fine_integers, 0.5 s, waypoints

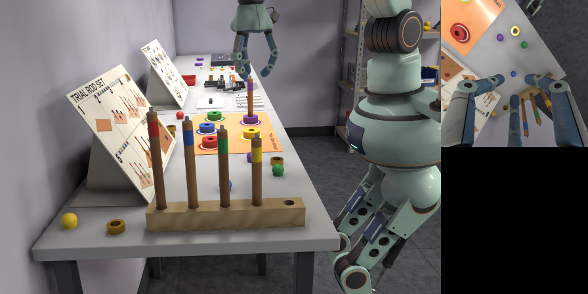R 399 226 274, 0 -1 -100, -30 95 -1, 41, tips 0 -28 146, 24 14 146, -24 14 146. Base. Camera 470 1145 433, 1 -94 -35, -100 0 -4
39862,22647,27417,4834,-31016,144,4060,0,-2839,14598,2445,1431,14644,-2430,1426,14625,0,0,0

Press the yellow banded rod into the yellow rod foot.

40777,41492,23855,5546,-30928,-39,4070,0,-2847,14597,2451,1442,14639,-2434,1438,14619,9,-7,0
